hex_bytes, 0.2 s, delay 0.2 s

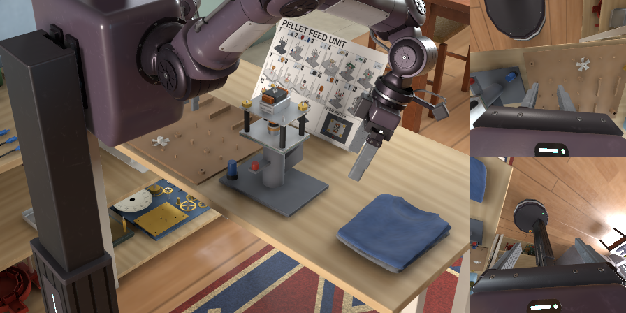R 207 705 1057, -39 92 -9, -15 -16 -98, 110. L -137 953 1719, 0 100 -1, -57 0 82, 38. Base. Camera 1914, -1 55 84, 100 1 0

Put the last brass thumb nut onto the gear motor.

8017FB7FF80080080000071FA467DD7F17F348FA7C800800800
